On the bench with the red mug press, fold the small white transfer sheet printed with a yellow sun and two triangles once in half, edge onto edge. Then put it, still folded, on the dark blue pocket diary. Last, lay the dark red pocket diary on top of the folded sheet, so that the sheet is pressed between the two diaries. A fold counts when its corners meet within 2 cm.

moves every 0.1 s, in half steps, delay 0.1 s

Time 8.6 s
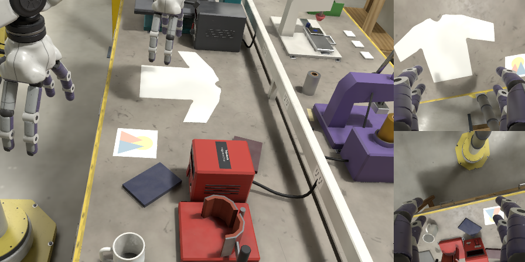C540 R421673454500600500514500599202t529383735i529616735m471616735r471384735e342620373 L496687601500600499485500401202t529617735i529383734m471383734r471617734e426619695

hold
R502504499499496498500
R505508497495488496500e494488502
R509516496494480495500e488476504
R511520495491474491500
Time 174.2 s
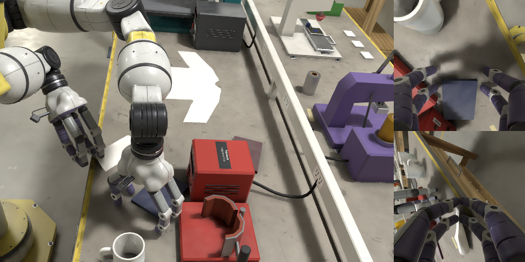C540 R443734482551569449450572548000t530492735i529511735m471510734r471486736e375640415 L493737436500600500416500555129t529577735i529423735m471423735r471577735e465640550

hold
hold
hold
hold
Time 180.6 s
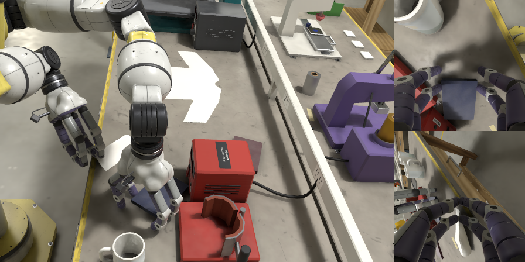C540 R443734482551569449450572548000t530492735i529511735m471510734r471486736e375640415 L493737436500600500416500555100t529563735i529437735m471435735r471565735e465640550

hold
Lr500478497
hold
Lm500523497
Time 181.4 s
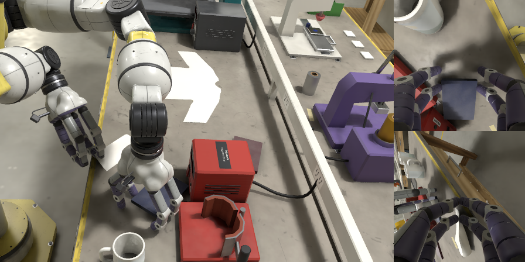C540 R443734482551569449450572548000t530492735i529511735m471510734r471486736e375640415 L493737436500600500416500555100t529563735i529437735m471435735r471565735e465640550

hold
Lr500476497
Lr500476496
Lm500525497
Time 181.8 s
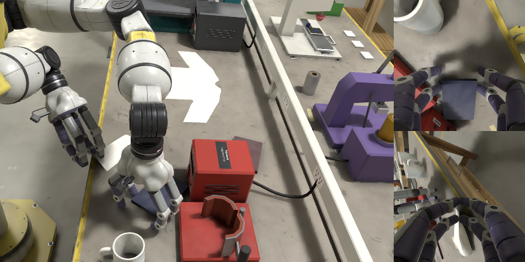C540 R443734482551569449450572548000t530492735i529511735m471510734r471486736e375640415 L493737436500600500416500555100t529563735i529437735m471435735r471565735e465640550

Lr500475496
hold
hold
Lm500526496
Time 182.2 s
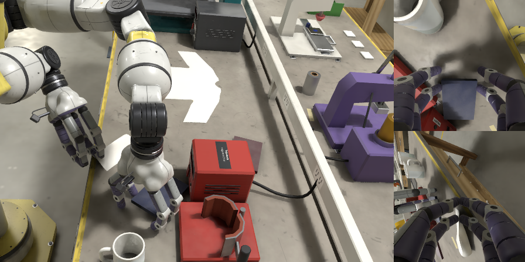C540 R443734482551569449450572548000t530492735i529511735m471510734r471486736e375640415 L493737436500600500416500555100t529563735i529437735m471435735r471565734e465640550

hold
Lr500474496
hold
Lm500527496
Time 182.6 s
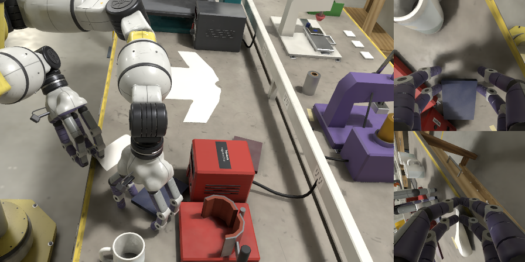C540 R443734482551569449450572548000t530492735i529511735m471510734r471486736e375640415 L493737436500600500416500555100t529563735i529437735m471435734r471565734e465640550

hold
Lr500473496
hold
Lm500528496
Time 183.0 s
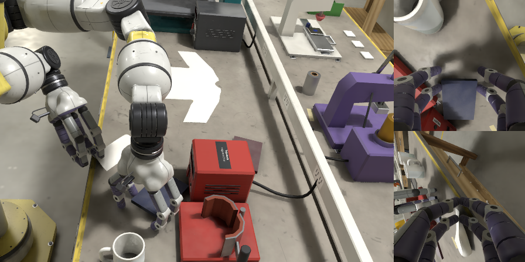C540 R443734482551569449450572548000t530492735i529511735m471510734r471486736e375640415 L493737436500600500416500555100t529563735i529437735m471435734r471565734e465640550

hold
Lr500472496
hold
hold
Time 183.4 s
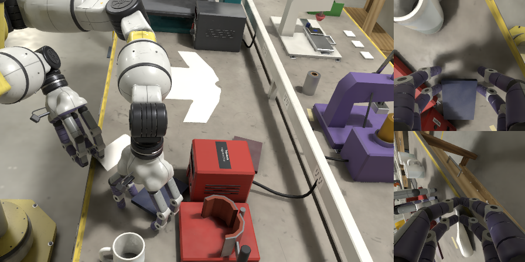C540 R443734482551569449450572548000t530492735i529511735m471510734r471486736e375640415 L493737436500600500416500555100t529563735i529437735m471435734r471565734e465640550

L497500502m500529496
L490500507500502500500
L479500512500504500500r500471496
L473498517500504500500
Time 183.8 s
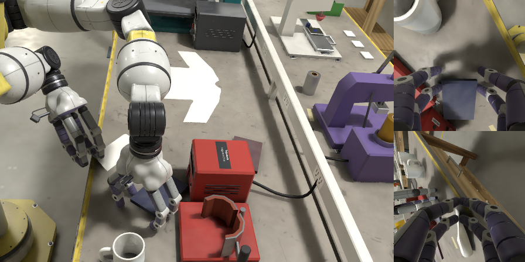C540 R443734482551569449450572548000t530492735i529511735m471510734r471486736e375640415 L491737437500600500417500556100t529563735i529437735m471435735r471564734e466639552

L471498518500506500500m500530496
L472498520501506502500e505486521
L471498521501508502500m500530495
L471498521500510503500r500470495
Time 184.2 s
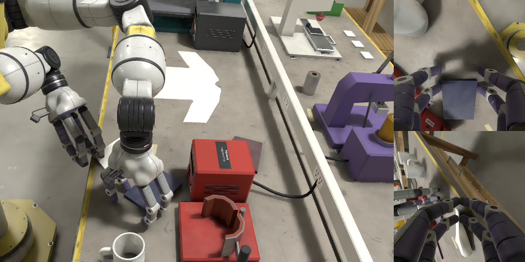C540 R443734482551569449450572548000t530492735i529511735m471510734r471486736e375640415 L485737441501600500420501560100t529563735i529437735m471435735r471565734e467636557

L472500520500512503500m500531495
L475500520501510502500
L473500521502510503500
L473498521501512502500r500470495
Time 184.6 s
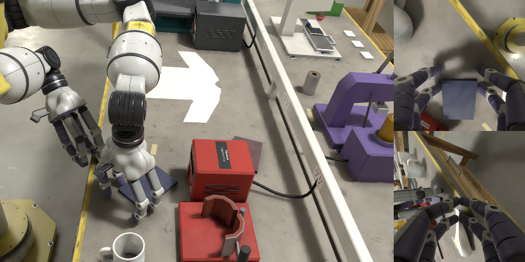C540 R443734482551569449450572548000t530492735i529511735m471510734r471486736e375640415 L480737444501600500424501565100t529563735i529437735m471435734r471564734e469635561

L477498519501510502500r500469495
L483498514501506502500m500532495
L490500507
L497500502501502502500e496494498
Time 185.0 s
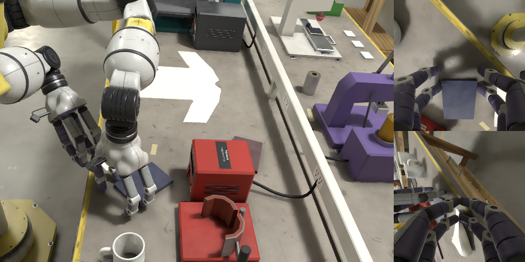C540 R443734482551569449450572548000t530492735i529511735m471510734r471486736e375640415 L475737448500600500429501570100t529563735i529437735m471435735r471564734e470634565

hold
Lm500533495
Lr500468495
hold
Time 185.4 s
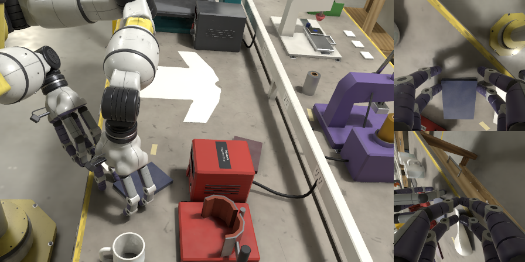C540 R443734482551569449450572548000t530492735i529511735m471510734r471486736e375640415 L475737448500600500429500571100t529563735i529437735m471435735r471564734e469634565

hold
Lm500534494
hold
Lr500467495
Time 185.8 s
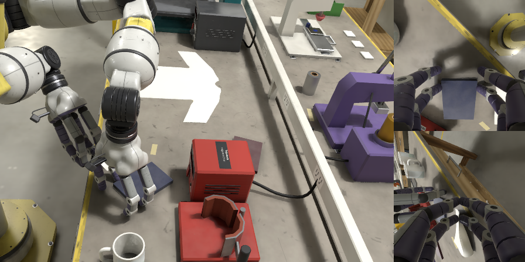C540 R443734482551569449450572548000t530492735i529511735m471510734r471486736e375640415 L475737448500600500429500571100t529563735i529437735m471436734r471564734e469634565

hold
hold
Lm500535494
hold
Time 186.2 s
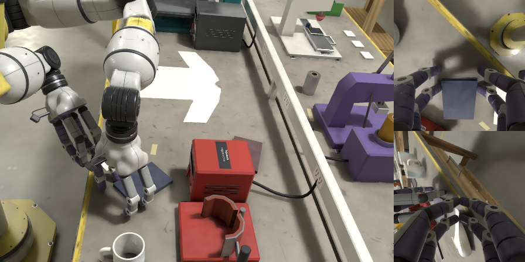C540 R443734482551569449450572548000t530492735i529511735m471510734r471486736e375640415 L475737448500600500429500571100t529563735i529437735m471435734r471564734e469634565

hold
Lr500466495
hold
Lm500536494
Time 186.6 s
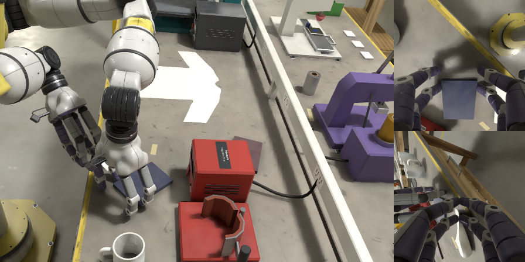C540 R443734482551569449450572548000t530492735i529511735m471510734r471486736e375640415 L475737448500600500429500571100t529563735i529437735m471436734r471564734e469634565

hold
hold
Lr500465495
hold
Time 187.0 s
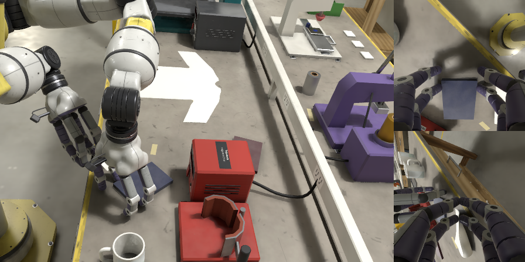C540 R443734482551569449450572548000t530492735i529511735m471510734r471486736e375640415 L475737448500600500429500571100t529563735i529437735m471436735r471565735e469634565

Lr500465494
Lm500536493
Lm500537493r500464494
hold
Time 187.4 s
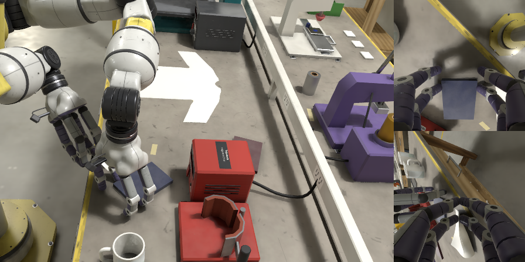C540 R443734482551569449450572548000t530492735i529511735m471510734r471486736e375640415 L475737448500600500429500571100t529563735i529437735m471436734r471564735e469634565

hold
hold
hold
hold
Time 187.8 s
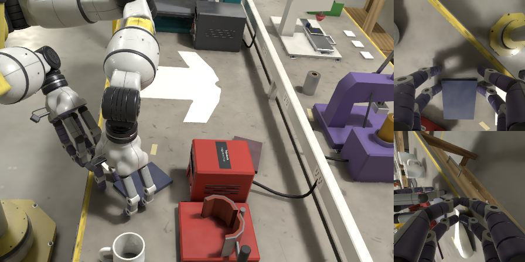C540 R443734482551569449450572548000t530492735i529511735m471510734r471486736e375640415 L475737448500600500429500571100t529563735i529437735m471436734r471564735e469634565

Lr500463493
Lm500538493
hold
hold
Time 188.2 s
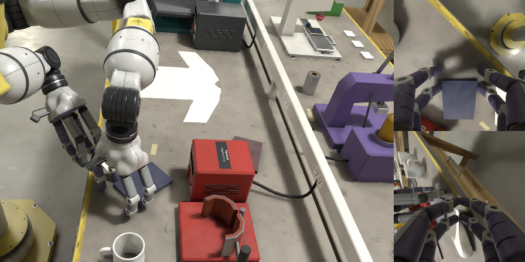C540 R443734482551569449450572548000t530492735i529511735m471510734r471486736e375640415 L475737448500600500429500571100t529563735i529437735m471436735r471564735e469634565

hold
Lr500462493
hold
Lm500539493
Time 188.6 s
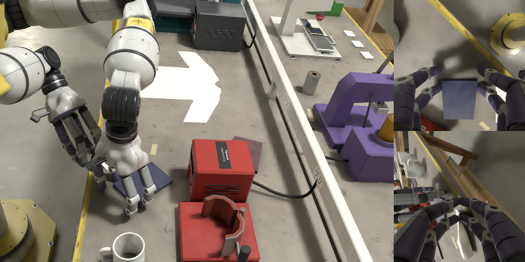C540 R443734482551569449450572548000t530492735i529511735m471510734r471486736e375640415 L475737448500600500429500571100t529563735i529437735m471436735r471564735e469634565

hold
hold
Lm500539492
Lr500461492
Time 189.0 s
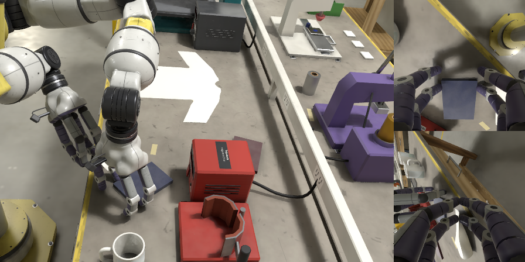C540 R443734482551569449450572548000t530492735i529511735m471510734r471486736e375640415 L475737448500600500429500571100t529563735i529437735m471436735r471564735e469634565

hold
hold
hold
Lm500540492
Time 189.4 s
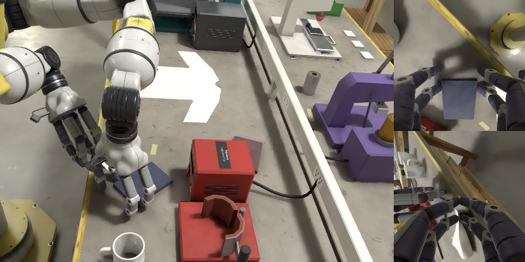C540 R443734482551569449450572548000t530492735i529511735m471510734r471486736e375640415 L475737448500600500429500571100t529563735i529437735m471436734r471564735e469634565

Lr500460492
hold
hold
hold
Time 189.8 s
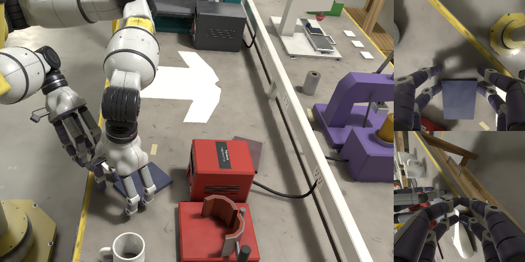C540 R443734482551569449450572548000t530492735i529511735m471510734r471486736e375640415 L475737448500600500429500571100t529563735i529437735m471436734r471564735e469634565

hold
Lm500541492
hold
hold
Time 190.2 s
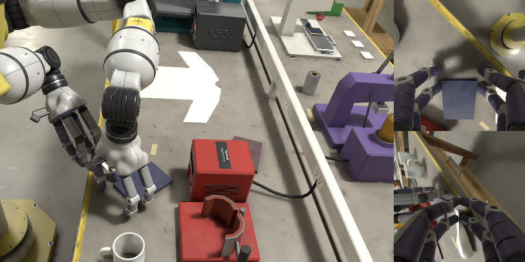C540 R443734482551569449450572548000t530492735i529511735m471510734r471486736e375640415 L475737448500600500429500571100t529563735i529437735m471436735r471564735e469634565

Lr500459492
Lr500459491
hold
Lm500541491
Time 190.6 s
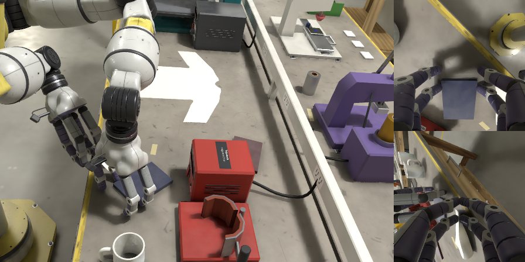C540 R443734482551569449450572548000t530492735i529511735m471510734r471486736e375640415 L475737448500600500429500571100t529563735i529437735m471436735r471564734e469634565

Lm500542491
Lr500459491
hold
Lr500458491
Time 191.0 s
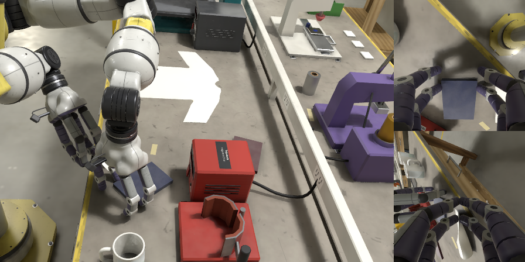C540 R443734482551569449450572548000t530492735i529511735m471510734r471486736e375640415 L475737448500600500429500571100t529563735i529437735m471436734r471564734e469634565

hold
hold
hold
Lm500543491
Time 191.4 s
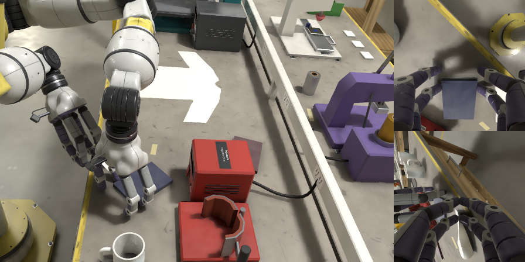C540 R443734482551569449450572548000t530492735i529511735m471510734r471486736e375640415 L475737448500600500429500571100t529563735i529437735m471436734r471564734e469634565

hold
hold
Lr500457491
hold
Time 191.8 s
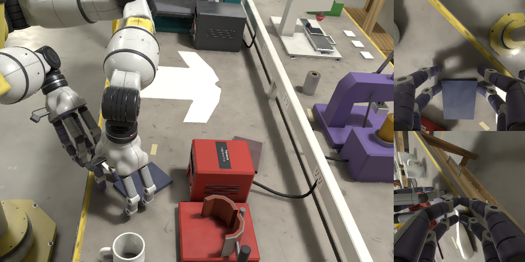C540 R443734482551569449450572548000t530492735i529511735m471510734r471486736e375640415 L475737448500600500429500571100t529563735i529437735m471436734r471564734e469634565

hold
hold
Lm500544490r500457490
Lt500510500i500490500m500534494r500466494
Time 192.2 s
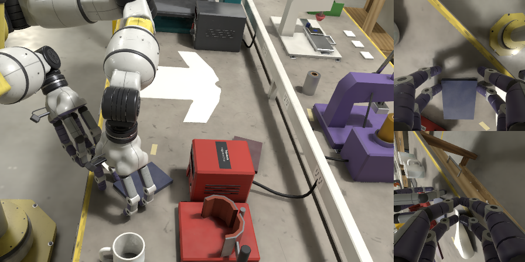C540 R443734482551569449450572548000t530492735i529511735m471510734r471486736e375640415 L475737448500600500429500571100t529563735i529437735m471436734r471564734e469634565

Lt500514500i500486500m500528496r500473496
Lm500526496r500475496
Lm500523497r500477497
Lm500521497r500480497
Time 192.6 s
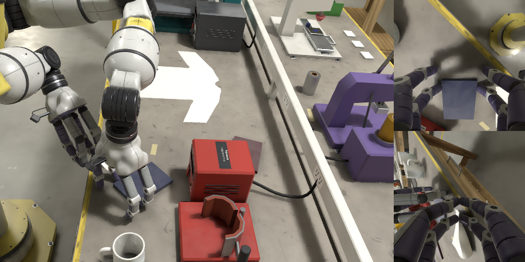C540 R443734482551569449450572548000t530492735i529511735m471510734r471486736e375640415 L475737448500600500429500571127t529577735i529424735m471436735r471565734e469634565

Li500499500m500518498r500482498
Lm500516498r500484498
Lm500514498r500486498
Lm500511499r500489499
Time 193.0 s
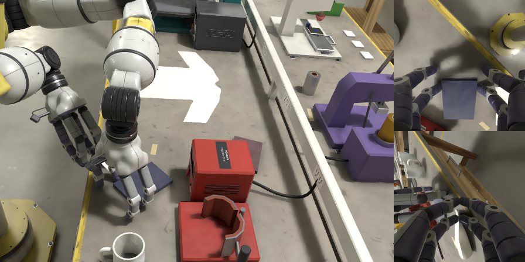C540 R443734482551569449450572548000t530492735i529511735m471510734r471486736e375640415 L475737448500600500429500571128t529577735i529423735m471435734r471565734e469634565

Lm500509499r500491499
Lm500507499r500493499
Lm500504500r500495500
Lm500502500r500498500
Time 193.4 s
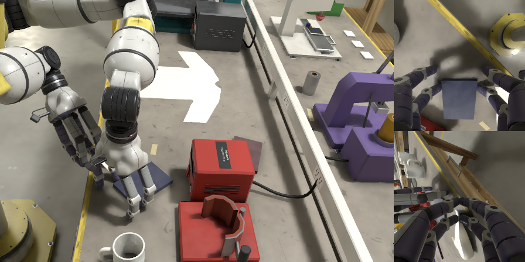C540 R443734482551569449450572548000t530492735i529511735m471510734r471486736e375640415 L475737448500600500429500571128t529577735i529423735m471435734r471566734e469634565

Lm500499500r500499500
Lm500498500r500502500
Lm500496500r500504500
Lm500495500r500506500
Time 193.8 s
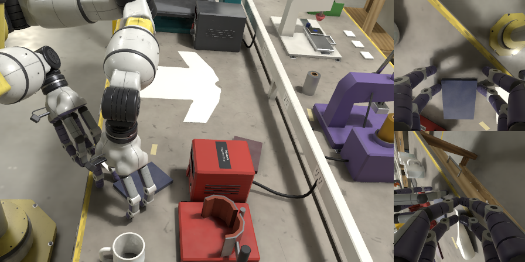C540 R443734482551569449450572548000t530492735i529511735m471510734r471486736e375640415 L475737448500600500429500571128t529577735i529423735m471433735r471567734e469634565

Lm500492500r500508500
Lm500493500r500507500
Lm500495500r500505500
hold
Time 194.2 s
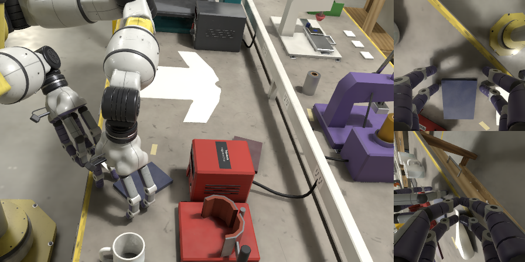C540 R443734482551569449450572548000t530492735i529511735m471510734r471486736e375640415 L475737448500600500429500571128t529577735i529423735m471425735r471575735e469634565

hold
Lm500499500
hold
L498494501
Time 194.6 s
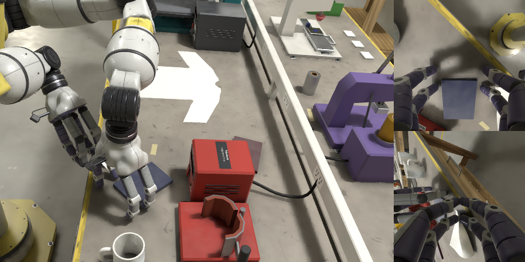C540 R443734482551569449450572548000t530492735i529511735m471510734r471486736e375640415 L475737448500600500429500571128t529577735i529423735m471423735r471577735e469634565

L498474501
L501450504
L506428515
L511420526
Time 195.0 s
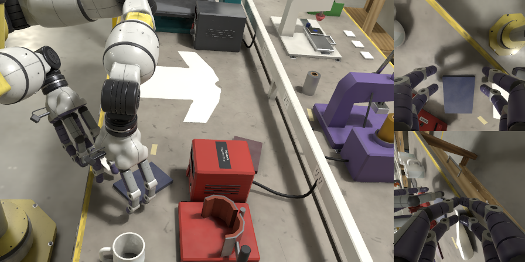C540 R443734482551569449450572548000t530492735i529511735m471510734r471486736e375640415 L475729449500600500429500571128t529577735i529423735m471423735r471577735e469631566

L517422535e497462534
L523430547501498502500
L530448564501496502500
L537464577503494500500
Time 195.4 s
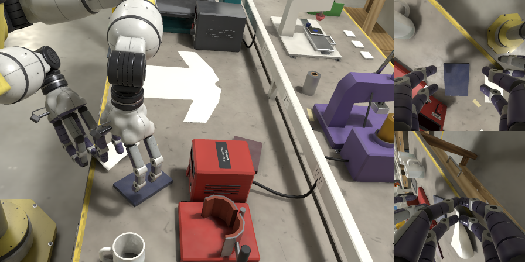C540 R443734482551569449450572548000t530492735i529511735m471510734r471486736e375640415 L479714457500600499429501570128t529577735i529423735m471423735r471577735e469624574

L540472582503494500500e508486570
L538470578502494503500
L539470580502494503500
L541474583503492500500e502492569
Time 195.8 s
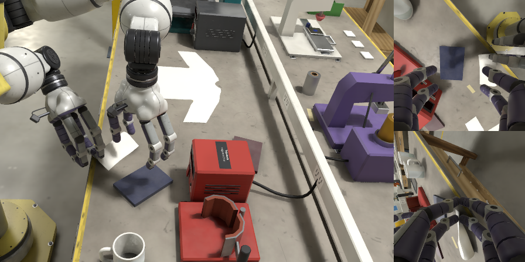C540 R443734482551569449450572548000t530492735i529511735m471510734r471486736e375640414 L486707474500600499426501567128t529577735i529423735m471423735r471577735e471621590

L537482584503492500500
L534484586503490500500
L535486588503490500500e499498572
L534484586504490502500
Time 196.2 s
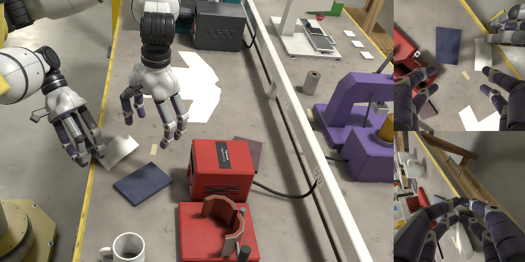C540 R443734482551569449450572548000t530492735i529511735m471510734r471486736e375640414 L495703495500600499421501562128t529577735i529423735m471423735r471577735e471621611

L531484586504490502500
L533486585503490500500e491502567
L539492587503490500500
L540496584503490500500
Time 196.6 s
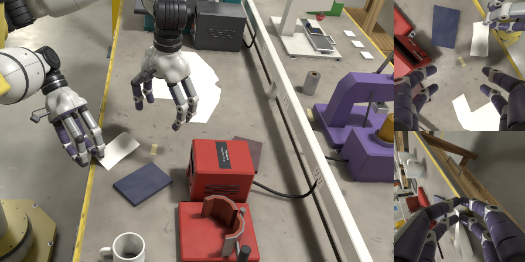C540 R443734482551569449450572548000t530492735i529511735m471510734r471486736e375640414 L501700510500600499418501557128t529577735i529423735m471423735r471577735e470621623

L543502585503490500500e493512559
L540502577503492500500
L529500558503494500500
L519500538503494500500
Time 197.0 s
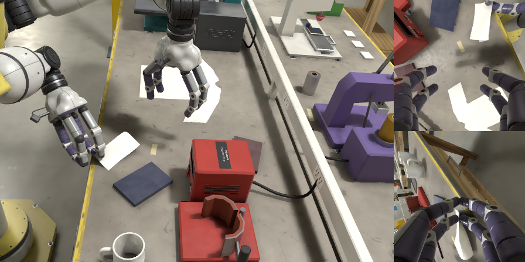C540 R443734482551569449450572548000t530492735i529511735m471510734r471486736e375640414 L509700527499600499414500552128t529577735i529423735m471423735r471577735e468624638

L511500516
hold
hold
L499500498
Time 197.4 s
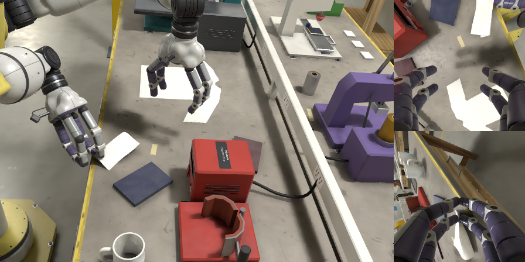C540 R443734482551569449450572548000t530492735i529511735m471510734r471486736e375640415 L511700531499600499413499550128t529577735i529423735m471423735r471577735e467626641

L500500500502500499500
R500498500
R499490498
R499478498501500502500
